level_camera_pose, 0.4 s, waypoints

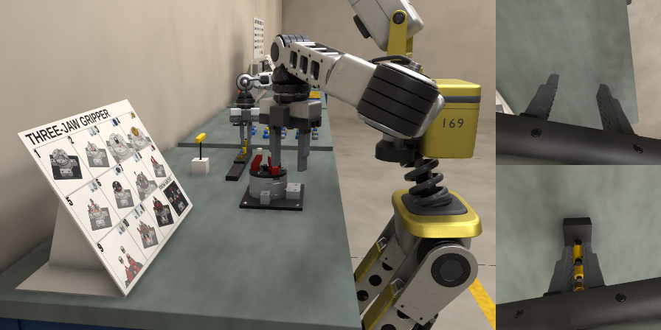R -8 346 1588, 1 99 -14, 100 0 6, 11. L 78 228 867, 0 100 0, 79 0 -62, 50. Base. Camera 1257, 0 26 97, 100 0 0
R498586647501599486600500506011 L520557467500600500579500438050 B500500500

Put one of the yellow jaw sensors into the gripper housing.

R498579647501599486600500506000
